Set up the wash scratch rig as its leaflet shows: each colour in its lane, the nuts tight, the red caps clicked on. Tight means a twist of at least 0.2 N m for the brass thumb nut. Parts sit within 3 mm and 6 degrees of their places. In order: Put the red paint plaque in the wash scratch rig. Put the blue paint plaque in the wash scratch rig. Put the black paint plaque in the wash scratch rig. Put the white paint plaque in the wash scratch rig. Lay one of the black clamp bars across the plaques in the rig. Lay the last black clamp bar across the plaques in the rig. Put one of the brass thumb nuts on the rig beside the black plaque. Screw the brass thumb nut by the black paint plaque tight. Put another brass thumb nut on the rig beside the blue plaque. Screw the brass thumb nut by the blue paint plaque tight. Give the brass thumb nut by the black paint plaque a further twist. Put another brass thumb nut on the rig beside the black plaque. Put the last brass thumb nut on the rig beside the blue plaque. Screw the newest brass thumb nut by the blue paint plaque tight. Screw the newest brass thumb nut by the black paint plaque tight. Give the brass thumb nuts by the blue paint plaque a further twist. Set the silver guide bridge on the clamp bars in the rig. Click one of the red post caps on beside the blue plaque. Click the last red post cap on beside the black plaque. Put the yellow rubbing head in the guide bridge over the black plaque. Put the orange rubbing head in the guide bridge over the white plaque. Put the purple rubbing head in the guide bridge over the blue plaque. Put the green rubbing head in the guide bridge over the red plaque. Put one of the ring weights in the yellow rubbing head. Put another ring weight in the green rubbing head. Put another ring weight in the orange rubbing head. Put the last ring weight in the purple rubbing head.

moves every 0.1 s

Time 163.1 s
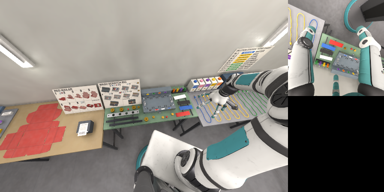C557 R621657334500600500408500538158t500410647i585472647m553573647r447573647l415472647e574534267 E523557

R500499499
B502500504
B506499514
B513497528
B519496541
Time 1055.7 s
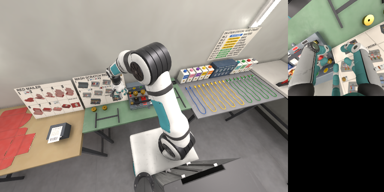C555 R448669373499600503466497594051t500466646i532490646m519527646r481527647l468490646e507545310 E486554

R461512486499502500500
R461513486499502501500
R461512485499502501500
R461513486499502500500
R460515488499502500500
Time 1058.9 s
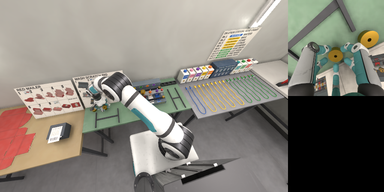C555 R407703361500600500473500596051t500466646i532490646m519527646r481527647l468490646e475578316 E486554

R501505499
R501504499
R501503499
R501502500
R501501500
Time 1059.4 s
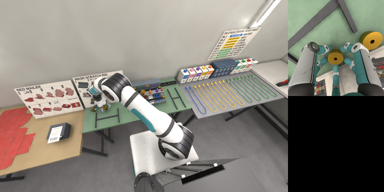C555 R407705361500600500473500596051t500466646i532490646m519527646r481527647l468490646e474580317 E486554

hold
R501499499
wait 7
Rt500502500i498500500m499498500r501498500l502501500
R502499499t500504500i496501500m498496500r503496500l505501500
Rt500504500m497496500r503496500
Rt500504500i496501500m497496500r503496500l505501500
R501499500t500504500i496501500m497496500r503496500l501500500
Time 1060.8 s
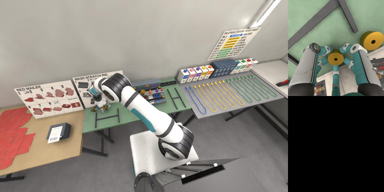C555 R407706361500600500473500596043t500470646i528491646m517523647r483524647l472491647e474580317 E486554

Rt500504500i496501500m497496500r500499500
Rt500502500i496502500m500500499
Rt500504498i495502498m496495497r505494497l507503497
Rt500512494i484505492m489485491r512483490l519507491
Rt500516492i478507487m485479487r516478486l525509487
Rt500518491i476508485m484478485r517477484l526509485
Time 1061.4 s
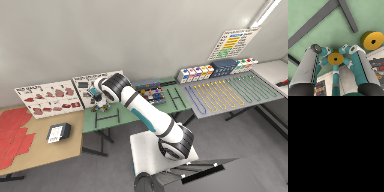C555 R407706361500600500473500596037t500473646i525491646m515521646r484522646l474491646e474580317 E486554

Rt500520490i474509484m483476484r518475483l528510484
Rt500522488i472510482m481474481r519473480l531511481
hold
Rl530511481
R501497499i472511482
R502491499
R503483498
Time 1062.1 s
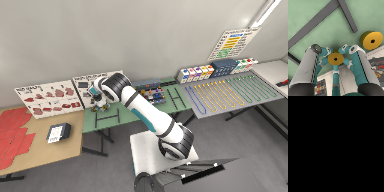C555 R407705361500600500473500596036t500474646i524491646m515521646r485521646l474491646e475579316 E486554

R505472499
R508464500
R517461503
R527463505500499500500
R535468508500498500500
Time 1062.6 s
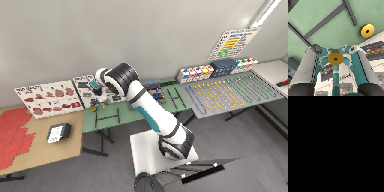C555 R416686363499600500472500596036t500474646i524491646m515521646r485521646l474491646e483566314 E486554

R539472511500498500500
R541475511499498500500
R540475510499498499500
R539476509500498499500
R537476509500498500500
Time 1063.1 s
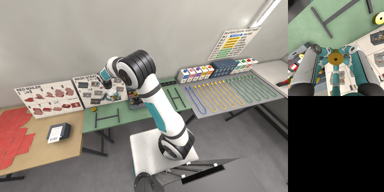C555 R437673368499600499468500595036t500474646i524491646m515521646r485521646l474491646e497552312 E486554

R538475510500498500500
R540475512500498499500
R542479513500498499500
R544485513500497500500
R546491512500497500500
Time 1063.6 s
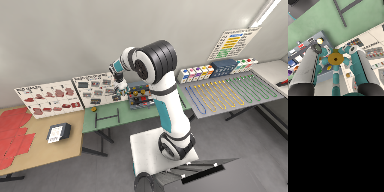C555 R459664376499600499464500593036t500474646i524491646m515521646r485522646l474491646e510544310 E486554

R547494512500497499500i472512481m482474481r518472480
R548496513500497499500
R549498514501497500500
R548500513501498500500
R546501512500498499500l529513481
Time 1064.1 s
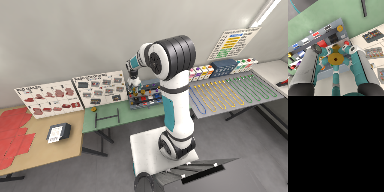C555 R482663383499600500460500592036t500474645i524492645m515521646r485521646l474490646e521540310 E486554

R545501512500497499500
R546500512500497500500
R547499513500497500500
R546499514500497499500
R538503511500498499500
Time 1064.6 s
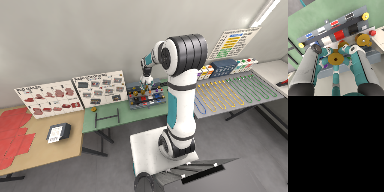C555 R508664391500600499454501589036t500474645i524492645m515521646r485521646l474491646e529540312 E486554

R528506508
R519507505
R512505503501500500500
R506502501
R503500499
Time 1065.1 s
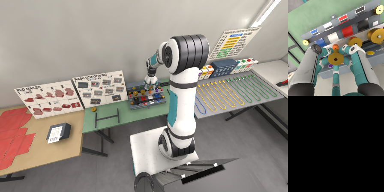C555 R515668393499600499454500589036t500474645i524492645m515521646r485521646l474491646e531541315 E486554

R501499499
Ri473513482r517472480l529513482
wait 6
Rm483473481l528514482
R501499499
R501501499
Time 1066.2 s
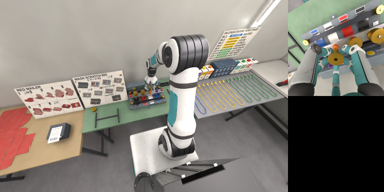C555 R515668393500600500454500589036t500474645i524492645m515521646r485521646l474491646e531541315 E486554

R502503498
R502504498
R501505498
R500504498
R501503499
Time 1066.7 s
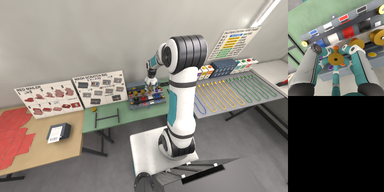C555 R515670393500600500454500589036t500474645i524492645m515521646r485521646l474491646e531542316 E486554

R501502499
R502501499
R501501499
R501501499
R501501500
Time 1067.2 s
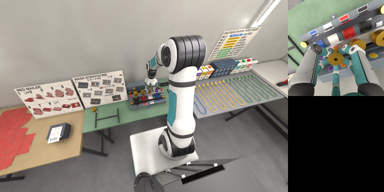C555 R516672393500600499454500589036t500474645i524492645m515521646r485521646l474491646e531542317 E486554

R501501500
R501502500
R501502499
R500502499
R500503499
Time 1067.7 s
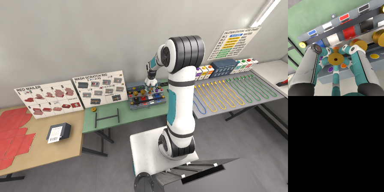C555 R515674393500600500454500589036t500474645i524492645m515521646r485521646l474491646e531543319 E486554

R501503499i473513482l528515482
R502503499
R502503499
R501503499
R501502499
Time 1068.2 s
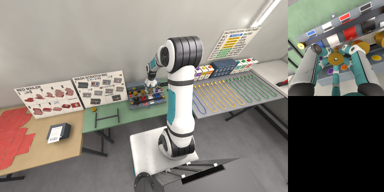C555 R516676393500600499454500589036t500474645i524492645m515521646r485522646l474491646e531544320 E486554

R501501499
R501500499
R501500499
hold
R501499500
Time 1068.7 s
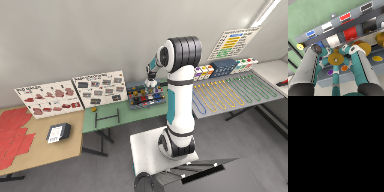C555 R516678393500600499454500589036t500474645i524492645m515521646r485522646l474491646e530544321 E486554

R501499500
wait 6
Ri473514482
R501499499t500515492i480510488m488480488r512479487l521510488
R501500499t500504498i494503497m496494497r504493497l507503497
Rt500499500i500499500m500500501r500500501l499500500
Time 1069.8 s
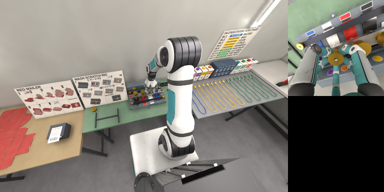C555 R516678393500600500454500589037t500474645i525492646m515522646r484522646l474491646e530545321 E486554

Rm500501500r499500500
Rt500499500i501500500r500500499
Rm500500499r500500499l499500500
Rt500497499i503500499m502502499r498502499l497500499
Rt500496500i504499500m503503500r498503500l496499500
Rm503503500r498503500
Rr498503500l498499500
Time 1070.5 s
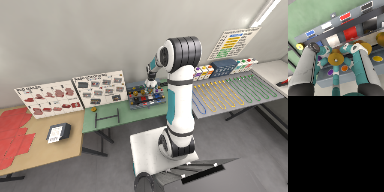C555 R516678393500600500454500589047t500468646i529490646m518526646r482526646l469490646e530545321 E486554

Ri502500500l499500500
Rt500499500i502500500m501501500r499501500
R501499499t500499500
Rt500499501i501500501
Rt500499501
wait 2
R501491499
R500482498
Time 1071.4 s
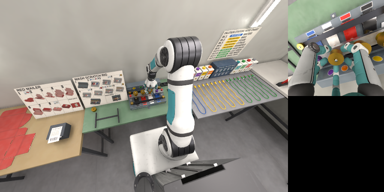C555 R516677393500600499454500589051t500466647i532490647m520527646r480527646l468490646e531544320 E486554

R495474497
R486471495
R473478492500501500500
R462488488500502500500
R458496487500503500500
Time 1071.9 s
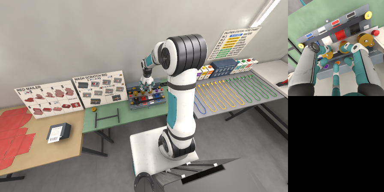C555 R507666390500600500455500589051t500466647i532490647m520527646r480527646l468490646e528540313 E486554

R458499488501503501500
R458500488501503501500
R457501488500503501500
R457501488500503501500
R458500488501503501500
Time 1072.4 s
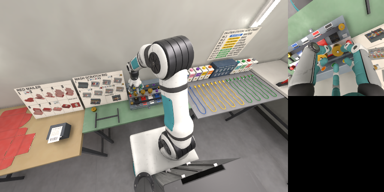C555 R481666383500600501461499592051t500466647i532490647m520527646r480527646l468490646e519541311 E486554

R459500487501503501500
R459500487501503501500
R458501486501503501500
R456501486500503501500
R455502486500503501500
